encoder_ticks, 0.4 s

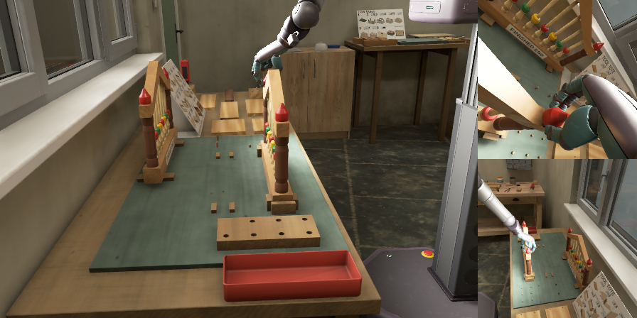R joints 39 69 38 104 43 -47 -77, 564 -114 264, -3 -26 -97, 98 -21 2, 23, tips 15 27 124, 24 65 125, 6 65 125, -10 43 56, -22 42 51. Torso joints 929. Base. Camera 678 1236 510, -1 -94 -35, -100 2 -3
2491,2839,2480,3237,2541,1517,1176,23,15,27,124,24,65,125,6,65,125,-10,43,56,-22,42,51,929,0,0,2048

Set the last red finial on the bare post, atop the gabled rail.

2445,2858,2498,3190,2685,1404,1228,8,16,46,119,22,57,123,7,55,121,-10,43,56,-21,42,51,929,0,0,2048
